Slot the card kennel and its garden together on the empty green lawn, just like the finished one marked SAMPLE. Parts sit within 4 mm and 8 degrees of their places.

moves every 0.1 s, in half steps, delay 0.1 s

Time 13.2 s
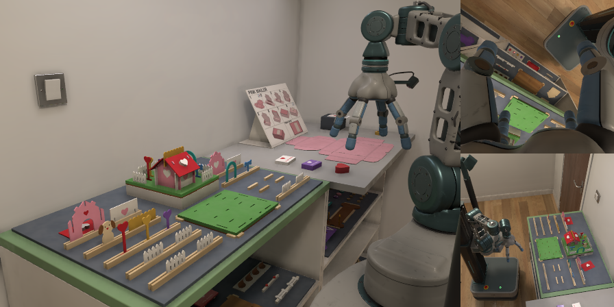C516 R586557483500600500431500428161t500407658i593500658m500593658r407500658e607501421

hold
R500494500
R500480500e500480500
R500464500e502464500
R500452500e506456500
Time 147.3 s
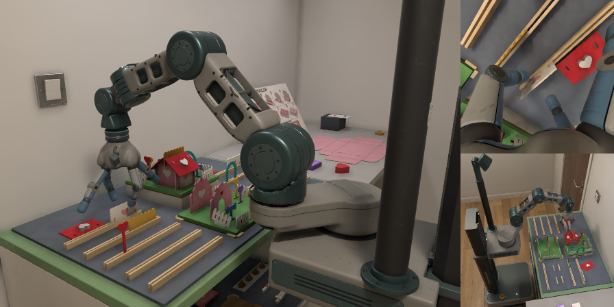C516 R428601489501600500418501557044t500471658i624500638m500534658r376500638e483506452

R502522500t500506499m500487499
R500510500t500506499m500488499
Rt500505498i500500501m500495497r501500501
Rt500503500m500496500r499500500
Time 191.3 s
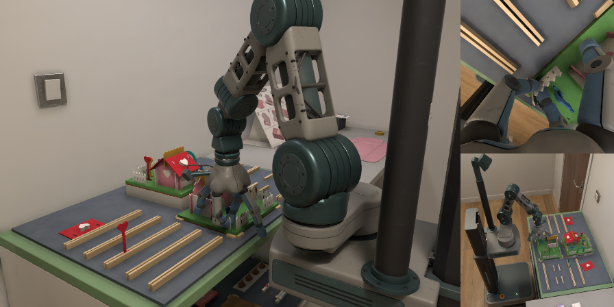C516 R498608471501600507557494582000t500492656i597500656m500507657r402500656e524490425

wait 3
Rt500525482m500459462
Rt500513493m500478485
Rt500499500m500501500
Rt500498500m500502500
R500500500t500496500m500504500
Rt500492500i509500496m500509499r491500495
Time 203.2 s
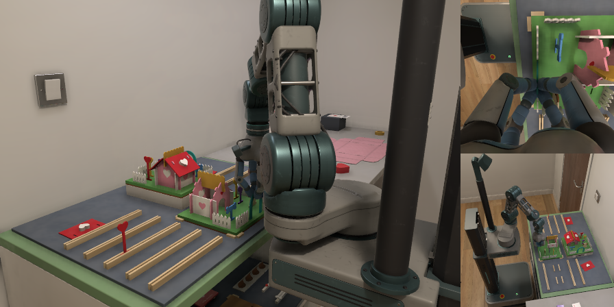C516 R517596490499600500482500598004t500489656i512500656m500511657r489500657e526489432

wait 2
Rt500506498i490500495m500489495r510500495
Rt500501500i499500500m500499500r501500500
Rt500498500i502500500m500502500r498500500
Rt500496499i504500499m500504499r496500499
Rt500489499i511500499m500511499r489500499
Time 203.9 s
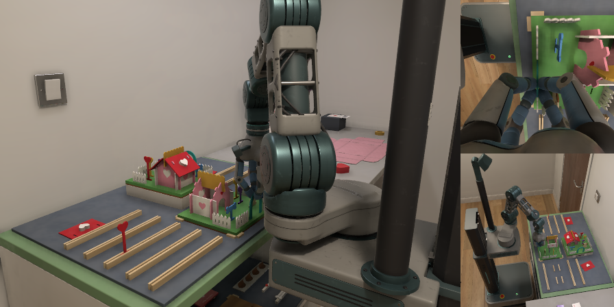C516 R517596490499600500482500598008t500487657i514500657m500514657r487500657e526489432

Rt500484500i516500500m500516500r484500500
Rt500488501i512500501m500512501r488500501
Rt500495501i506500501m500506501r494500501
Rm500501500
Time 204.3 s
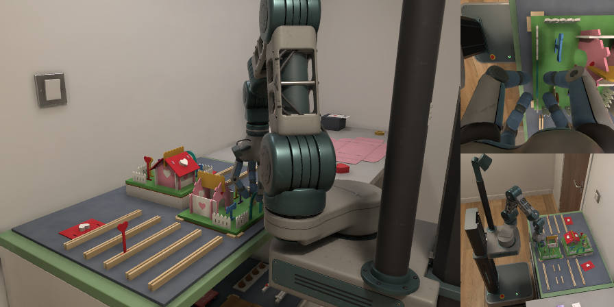C516 R517596490499600499482500598038t500472657i528500657m500528657r472500657e526489432

hold
hold
Ri499500500
R500498500
hold
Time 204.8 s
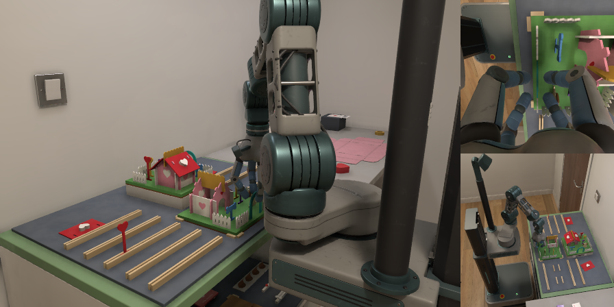C516 R517596490499600499482500598037t500472657i528500657m500528657r472500657e526489432

R500488500
R500474500
R494452500500498500500
R483434498500496500500
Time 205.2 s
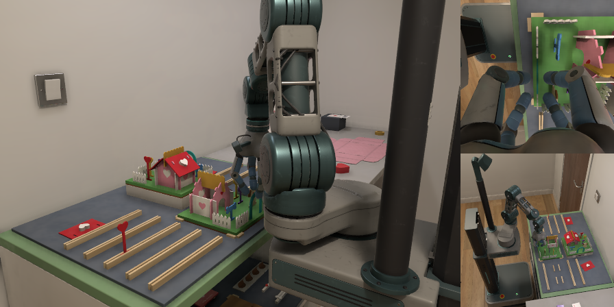C516 R517592490499600500482500598037t500472657i528500657m500528657r472500657e526488431

R453428495500488500500
R417434490500474500500
R389450487500462500500
R374470485500456500500
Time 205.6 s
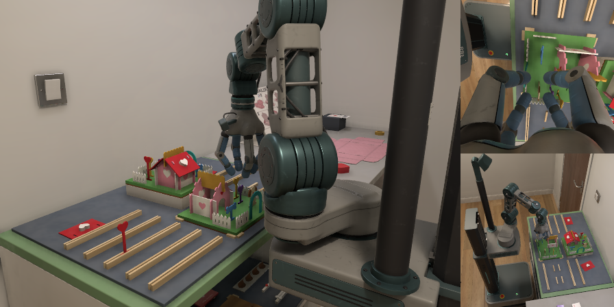C516 R501577488500600500465499594037t500472657i528500657m500528657r472500657e525487424

R370488484498450500500
R368498486500444500500
R368506486500440500500
R368514484500438500500
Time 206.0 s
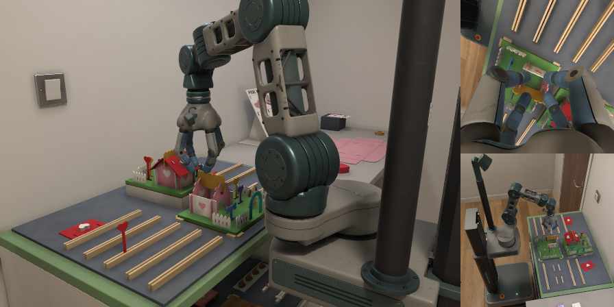C516 R474575485501600500432500573037t500472657i528500657m500528657r472500657e516489430

R368520484499436502500
R370524486499436502500e428538533
R373530487500438502500
R372536485500440502500
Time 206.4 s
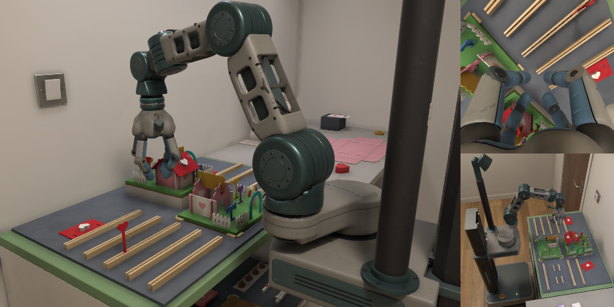C516 R446580482501600500406501535037t500472657i528500657m500528657r472500657e500497438

R372540485500442502500
R375544487499446502500
R381550487499454504500
R390558489501462504500
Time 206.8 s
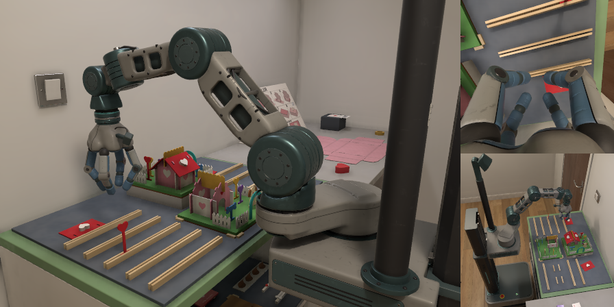C516 R420589479501600499400501497037t500472657i528500657m500528657r472500657e481508445

R409560490500472502500
R434556494500484502500
R462546497501492504500
R484536500
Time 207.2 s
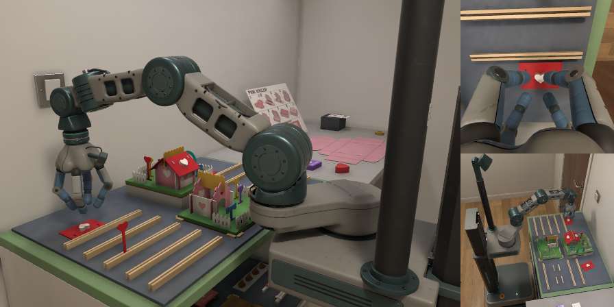C516 R405600477501600500401501483037t500472657i528500657m500528657r472500657e470520449

R494526500
hold
hold
hold
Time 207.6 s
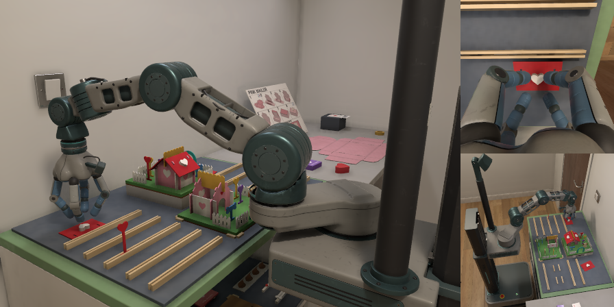C516 R405603477500600500402500483037t500472657i528500657m500528657r472500657e469521449

hold
R502514500e499510496
R503526497
R503530497
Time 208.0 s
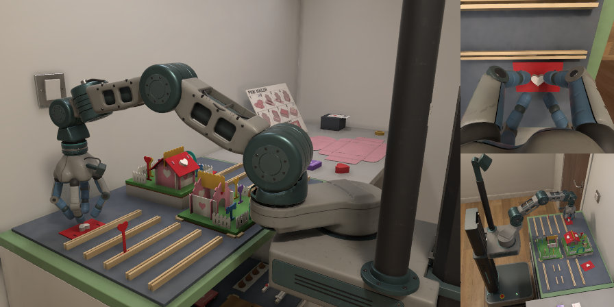C516 R405605477500600500402500483037t500472657i528500657m500528657r472500657e469522449

R502524500
R500520500
R500516500
hold
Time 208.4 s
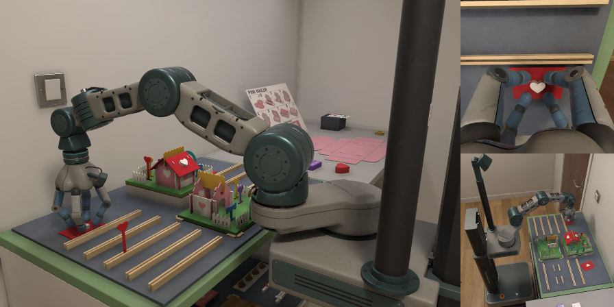C516 R405611476500600500402500483037t500472657i528500657m500528657r472500657e468524448

hold
hold
R500500500
Rt500505500i495500500m500496500r505500500
hold
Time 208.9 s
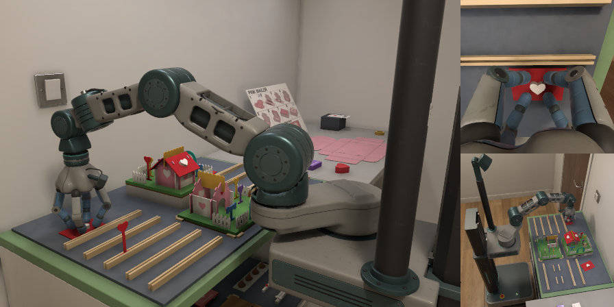C516 R405611476500600500402500483035t500473657i527500657m500527657r473500658e468524448

Rt500505500i495500500m500496500r505500500
Rt500505500i495500500m500496500r505500500
Rt500505500i495500500m500496500r505500500
Rt500505500i495500500m500496500r505500500
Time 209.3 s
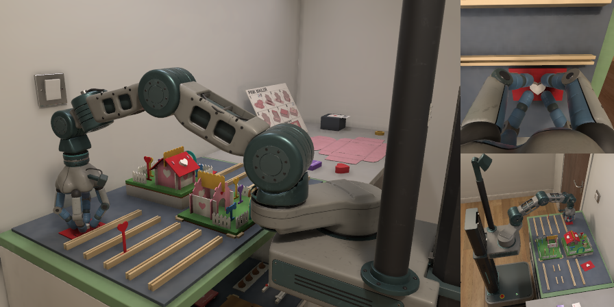C516 R405611476500600500402500483023t500480657i520500657m500522657r479500658e468524448

Rt500505500i495500500m500495500r505500500
Rt500505500i499500500m500500501r501500500
Rt500505497i492500495m500492496r509500495
Ri491500495r509500495
Rt500506497i490500496m500489495r511500496
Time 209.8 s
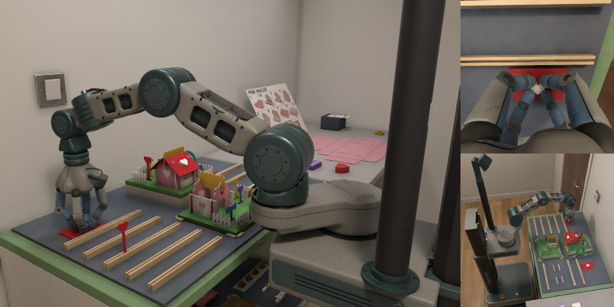C516 R405611476500600500402500483016t500485657i516500656m500519657r483500657e468524448

Rt500504499m500492497r507500498
Rr505500498
Rt500503499i493500497m500494498r506500497
Rt500504498i492500496m500493497r508500496
Rt500504498i491500496m500492497r509500496
Rt500505497i489500495m500491495r510500495
Rt500506497i488500494m500490495r511500494
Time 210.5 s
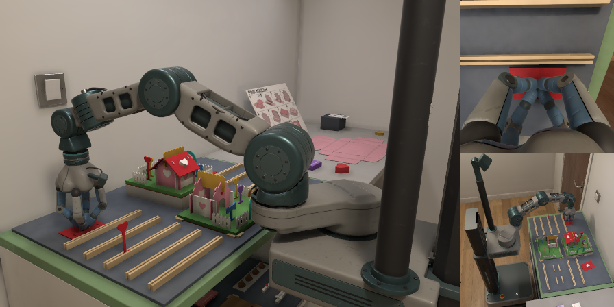C516 R405610476500600500402500482006t500488656i513500656m500514655r488500656e468524448

Ri487500493m500489494r512500494
Rt500507496i486500492m500488493r513500493
R500502500t500508496i485500492m500486493r515500492
R500498500t500509495i484500491m500485492r516500491
R500490500i483500490m500484491r517500490
R500482500t500510494i482500489m500483490r518500489
R500476500t500511494i480500488m500482489r519500489
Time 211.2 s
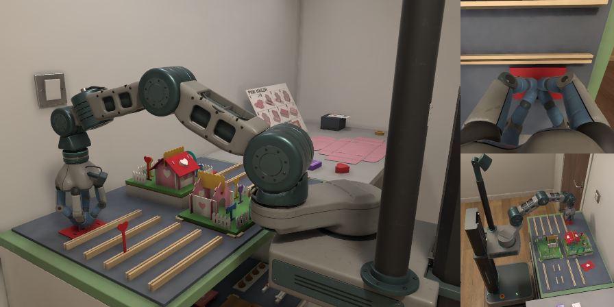C516 R405608476500600500402500483006t500488655i513500656m500514656r488500656e469523448

R502470501t500512493i479500487m500481488r520500487
R510456506500504500500i478500486m500480487r521500486
R521444509498508500500t500513492i477500485m500479486r522500486
R540430521498518500500t500514492i476500485m500478486r523500485
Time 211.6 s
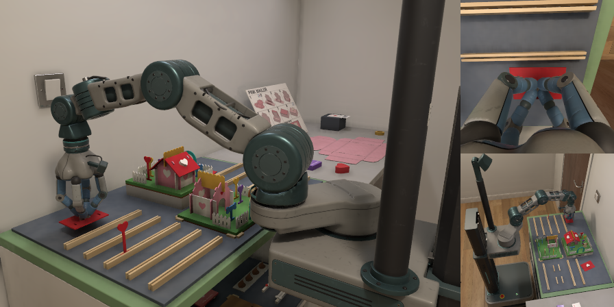C516 R406601477500600500401500484006t500488655i513500656m500514656r488500656e470520448

R564424533500530498500t500515491i475500484m500477485r524500484
R583426543500540498500i474500483m500476484r525500483e559450495
R595436548500546498500t500516490i473500482m500475483r526500482
R602448550500554498500t500517489i472500481m500474482r527500481
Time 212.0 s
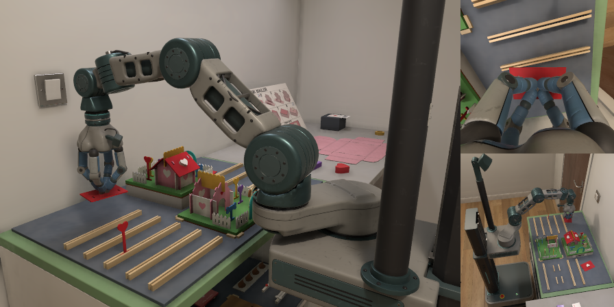C516 R421586484499600500400499508006t500488655i512500656m500514656r488500656e480510448

R607456553500558498500i471500480m500473481r528500480
R609464553500560498500t500518488i471500479m500472480r529500479
R609468553498562499500t500519488i470500478m500471479r530500478
R604476552488560503500t500519487i469500477m500470478r531500477
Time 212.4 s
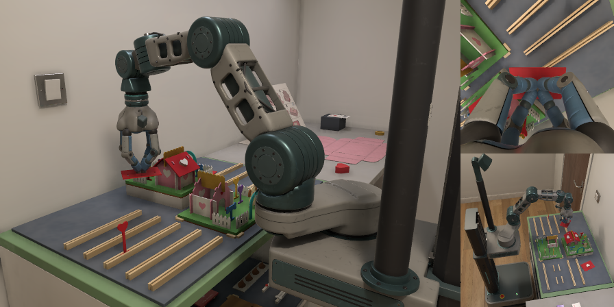C516 R446576496499600499415500553006t500488655i512500656m500514656r488500656e497499447

R599484549479556507500t500520487i468500476m500469477r532500476
R594490546472550511500t500521486i467500475m500468476
R591492543466546513500i466500474m500467475r533500474
R589496541460542514500t500522485i465500473m500466474r534500473
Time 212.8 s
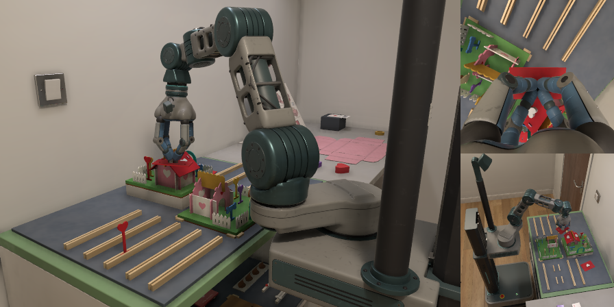C516 R463573504491599487438505578006t500489655i512500656m500514656r488500656e507495454

R589502541456540513500i465500472m500466473r535500472
R593510540454536514500t500523484i464500471m500465472r536500471
R598518537454534512500t500523483i463500470m500464471r536500470
R596534527455530510500t500524483i462500469m500463470r537500469e574516619
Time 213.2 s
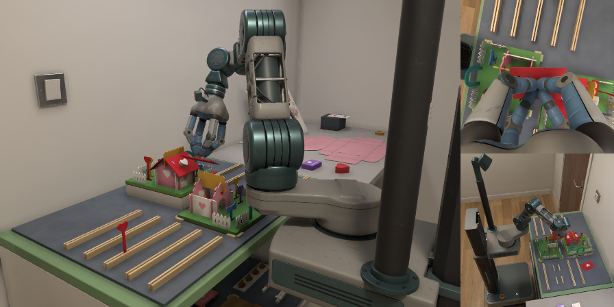C516 R484574513473588461463528589006t500489655i512500656m500514656r488500656e522495483

R585550515459524509500t500525482i462500468m500462469r538500468e569520598
R551556497472514505500i461500467m500462468r539500467
R516552483484506502500
R495538479
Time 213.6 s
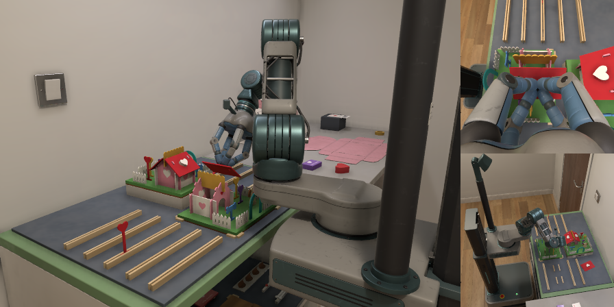C516 R496584513464577447472545585006t500489655i512500656m500514656r488500656e530499496

R492526485500502500500
R496512493
hold
R500500500
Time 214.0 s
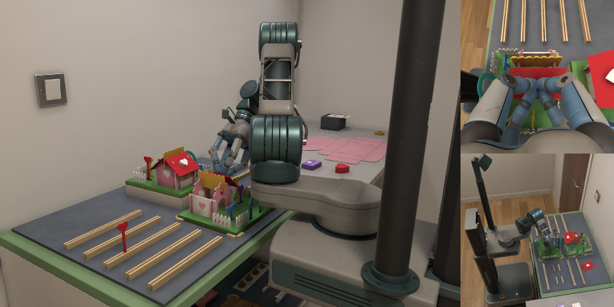C516 R494588511463577447473546585006t500489655i512500656m500514656r488500656e529500494

hold
R500500498
R499500494503498497500
R498502490507496496500
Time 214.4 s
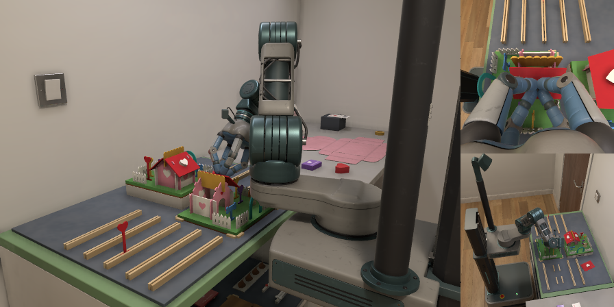C516 R494588510464577448473545585006t500489655i512500656m500514656r488500656e529499493

R498504490
R498506492
R497508497
R497508495
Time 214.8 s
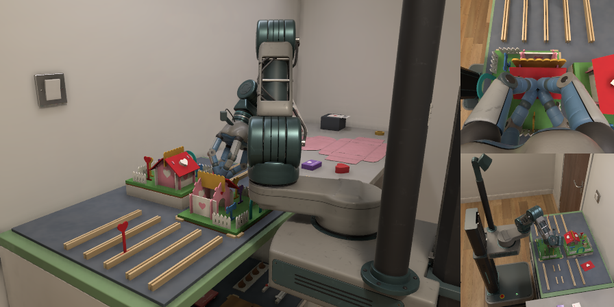C516 R494589509465579449472543586006t500489655i512500656m500514656r488500656e527499490

R497508495
R500500500
hold
R498500500
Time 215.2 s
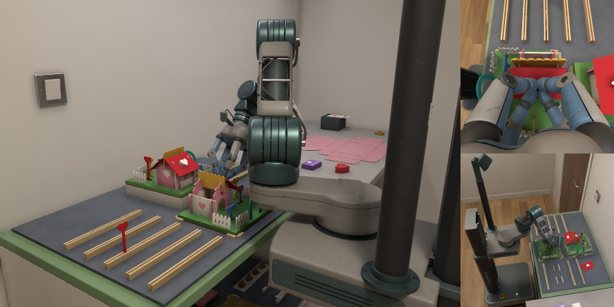C516 R494589509465579449472543586006t500489655i512500656m500514656r488500656e527499490

hold
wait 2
R500500500
R500498502500498502500
R499498504
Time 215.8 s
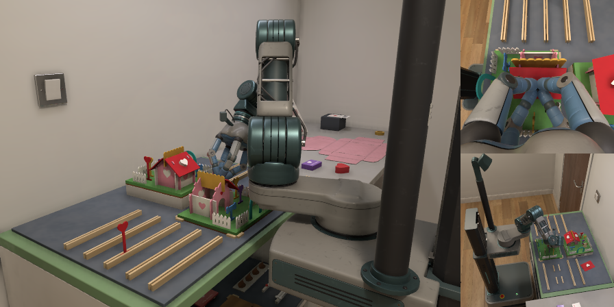C516 R494589509465579449472543586006t500489655i512500656m500514656r488500656e527499490

R499502502
R497504497
R497506495
R497506497
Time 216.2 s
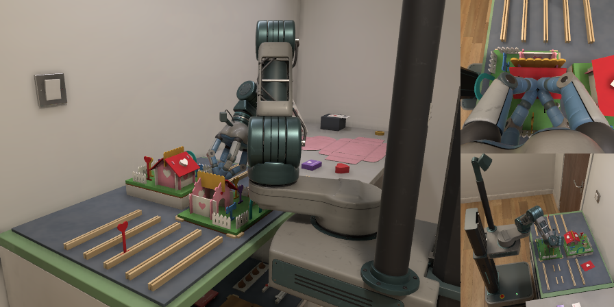C516 R493590509465579449471543586006t500489655i512500656m500514656r488500656e527499491

R497506497
R499506496
R499504496
hold
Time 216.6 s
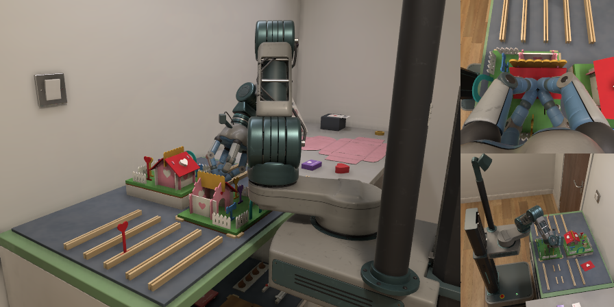C516 R493591508465579449471543586006t500489655i512500656m500514656r488500656e527499490

hold
R500500500500500500500
hold
hold
hold
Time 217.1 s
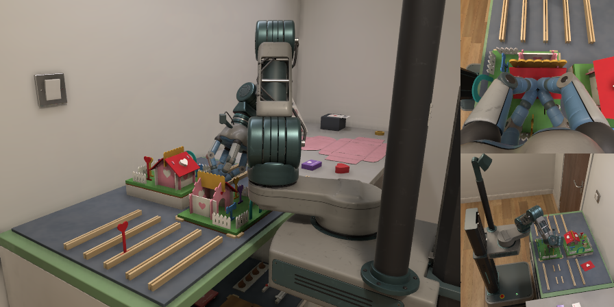C516 R493591508465579449471542586006t500489655i512500656m500514656r488500656e527499490

hold
Rt500517488i470500477m500470477r530500477
R500502498t500500497i493500493m500492493r507500493
Rt500486502i512500501m500511501r488500501
Rt500483503i517500502m500515502r484500502
Ri517500504m500516504r483500504
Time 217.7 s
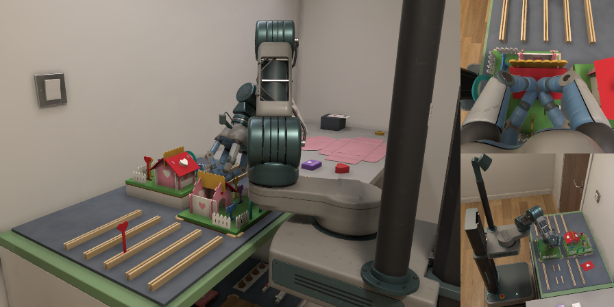C516 R493591508465579449471542586025t500477656i520500656m500521656r480500656e527499490

Ri508500502m500508502r491500502
Rm500502500r497500500
hold
Rr501500500
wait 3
R500498502
R501496504
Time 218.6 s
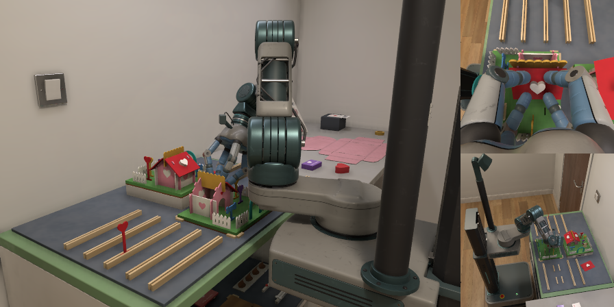C516 R493591508465579449471542586038t500472657i528500658m500528657r472500657e527499490

R506486509
R511476520502498500500
R509470543510494499500
R500472566518486499500
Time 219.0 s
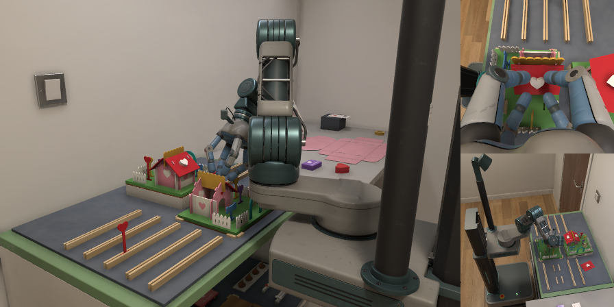C516 R495586513466581451470540587038t500472657i528500658m500528657r472500657e528498491

R492480574529474499500
R486490576538466496500
R482494569544462495500
R481498563546458492500
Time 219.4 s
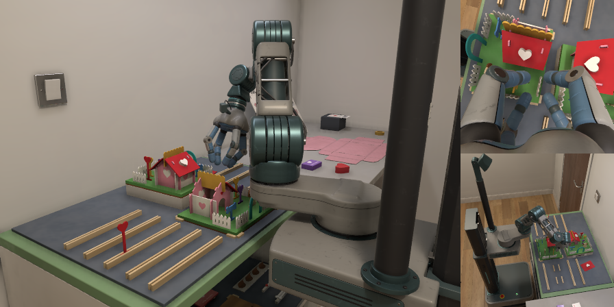C516 R493584527476590464453522586038t500472657i528500658m500528657r472500657e525499493

R482500560543456489500
R482502558540454488500e450526457
R481504561536450487500
R479506561532448488500
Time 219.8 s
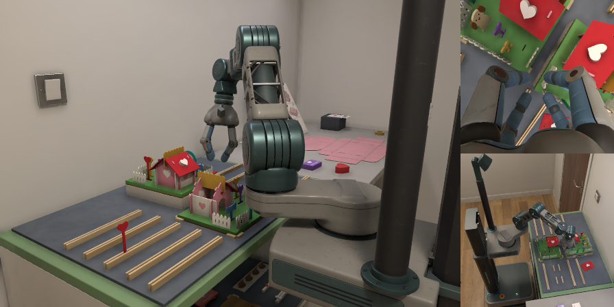C516 R489585542492599487425502566038t500472657i528500658m500528657r472500657e513504484

R478508566526442489500
R479512570518438491500
R476516576511434495500
R475520581506432499500
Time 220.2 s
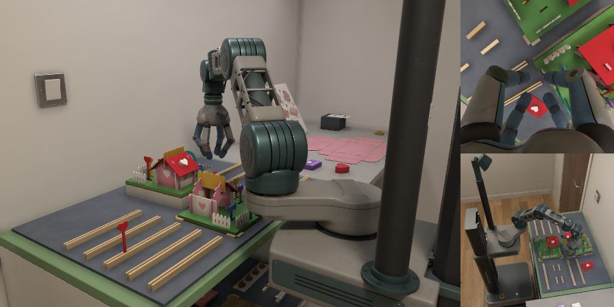C516 R485586555499600498406500533038t500472657i528500658m500528657r472500657e508509487

R474524585504430499500
R473528587502430500500
R470536590502432500500
R468546593502440501500
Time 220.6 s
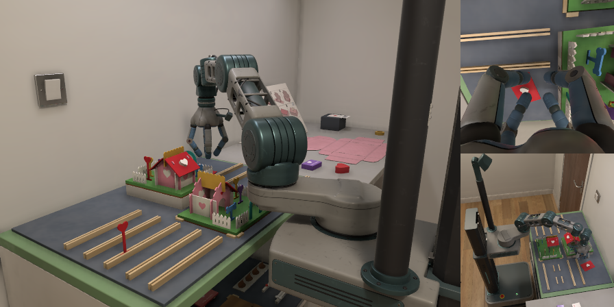C516 R479592576501600499403500476038t500472657i528500658m500528657r472500657e503522509

R472546575500456502500
R479542555500472502500
R486536535502486501500
R491530521
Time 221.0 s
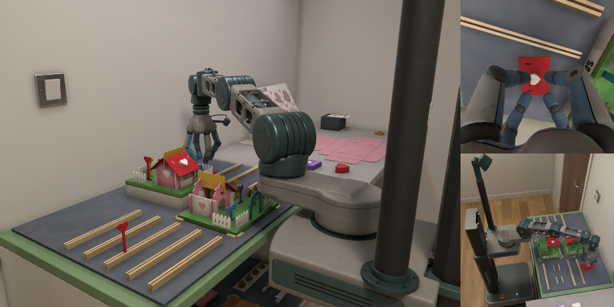C516 R474601588501600499411500454038t500472657i528500658m500528657r472500657e504536523

R495518512
hold
hold
hold
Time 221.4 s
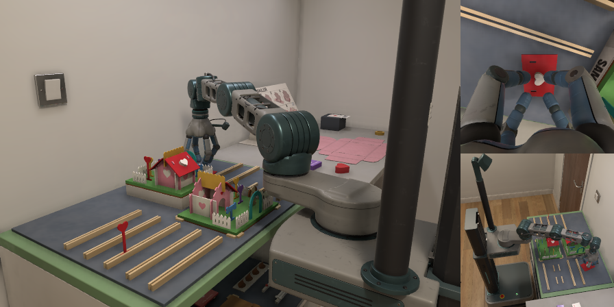C516 R473603590500600500411500454038t500472657i528500658m500528657r472500657e504538525

R500512498
R499524496
R497528497
R498524500e496516501
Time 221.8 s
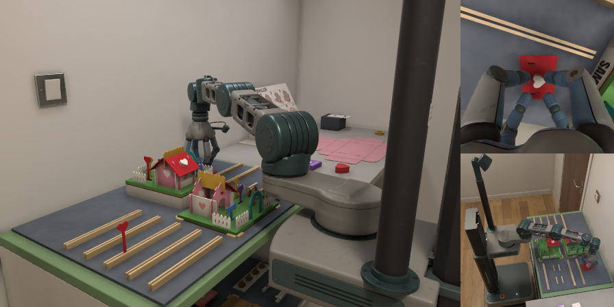C516 R473607589500600500411500454038t500472657i528500658m500528657r472500657e504539524

R502520500e497512497
R502514500
R500508498
hold
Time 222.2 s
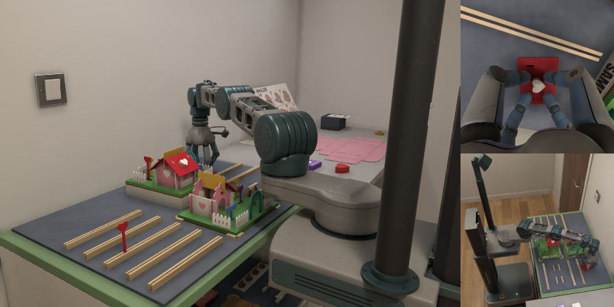C516 R473611589500600500411500454038t500472657i528500658m500528657r472500657e503541524

hold
hold
Rt500505500i494500499m500496500r505500500
hold
Rt500505500i495500500m500496500r505500500
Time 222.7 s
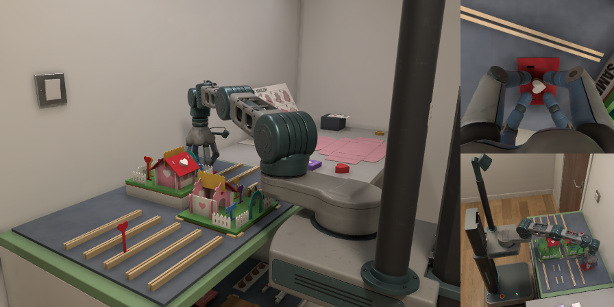C516 R473611589500600500411500454031t500475657i524500657m500526657r476500657e503541524

Rt500505500i496500500m500496500r505500500
Rt500505500i496500500m500496500r505500500
Rt500505500i495500500m500496500r505500500
Rt500505500i496500500m500496500r505500500
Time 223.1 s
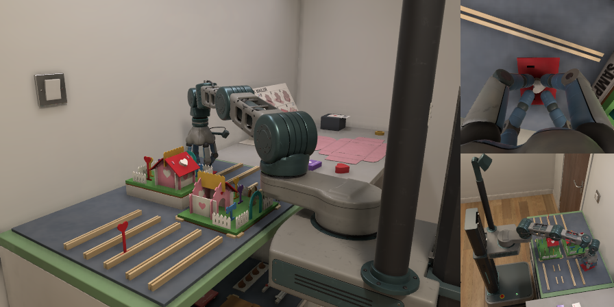C516 R473611589500600500411500454022t500480657i520500657m500522657r480500658e503541524

Rt500501500i498500500m500496500r501500500
Rt500499500i501500500m500496501
Rt500507497i491500496m500493497r510500496
hold
Rr509500496
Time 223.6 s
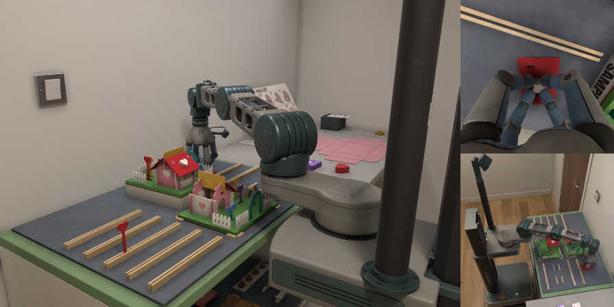C516 R473610589500600500411500454017t500482658i519500657m500518658r482500658e503541524

Rm500495497r506500497
Rt500503499i495500498m500496498r506500497
Ri494500498m500496498r507500497
Rt500504498i493500497m500494497r508500496
Rt500505498i492500496m500493497r509500495
Rt500506497i490500495m500492496r510500494
Ri489500494m500491495r512500493
Rt500507496i488500493m500490494r513500493
R498500500t500508496i487500493m500489494r514500492
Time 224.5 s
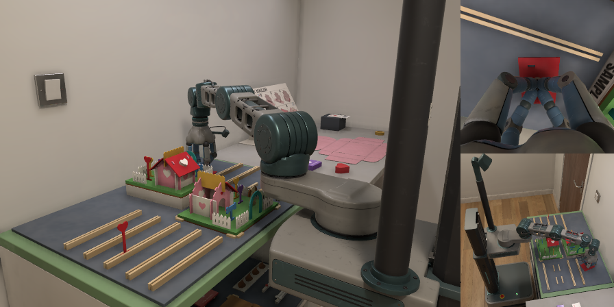C516 R473610589500600500411500454007t500488656i513500655m500513655r488500656e503541524

R498496500t500509495i486500492m500488493r515500491
R500490500i485500491m500486492r516500490
R501482498t500510494i484500490r517500489
R502476493t500511494i483500490m500484491r518500489
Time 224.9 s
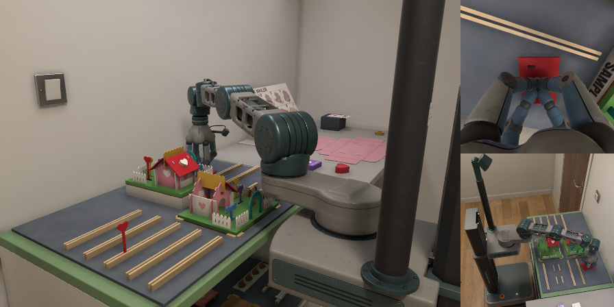C516 R473609589500600500411500454007t500488656i513500655m500513655r488500656e504540524

R507470488t500512493i481500489m500483490r519500488
R512458476i480500488m500482489r520500487
R514442465500502500500t500513492i479500487m500481488r521500486
R517426444500504500500i478500486m500480487r523500485e497434439
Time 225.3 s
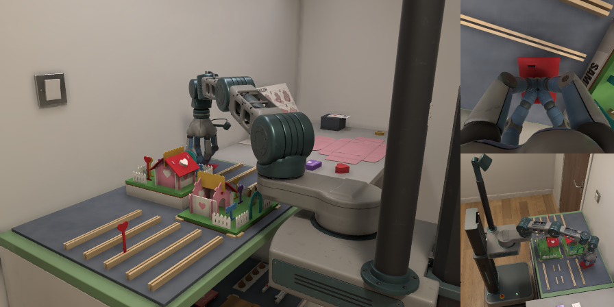C516 R475601585500600500411500454007t500488656i513500656m500513655r488500656e504534520

R518416425500506498500t500515491i477500485m500479486e494428419
R515414407500506498500m500478486r525500484
R511422398498508499500t500516491i475500484m500477485r526500483
R508432388498510499500t500517490i474500483m500476484r527500482
